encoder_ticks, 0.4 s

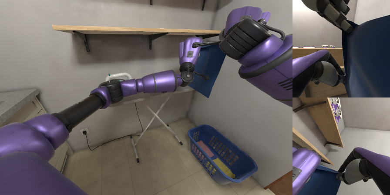R joints 99 17 -57 105 -8 -91 62, 966 -110 1246, 88 -10 -47, 46 -15 88, 0, tips 25 70 219, 29 92 220, 11 79 110, -18 75 98, -39 73 89. L joints 99 13 -81 73 -53 -67 106, 1129 52 1225, 99 7 13, 13 0 -99, 0, tips 25 -69 219, 29 -92 220, 11 -79 110, -18 -75 98, -39 -73 89. Torso joints 202. Camera 203 37 1256, 78 36 -51, 41 -91 -1
3170,2244,1404,3246,1960,1008,2757,0,25,70,219,29,92,220,11,79,110,-18,75,98,-39,73,89,3175,2200,1122,2881,1445,1283,3253,0,25,-69,219,29,-92,220,11,-79,110,-18,-75,98,-39,-73,89,202

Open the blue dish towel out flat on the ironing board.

3183,2189,1381,3148,1933,1060,2780,0,29,103,206,35,59,207,11,79,110,-17,75,98,-38,73,89,3183,2215,1118,2812,1424,1332,3326,0,30,-104,206,35,-59,207,12,-79,109,-18,-75,98,-38,-73,89,202
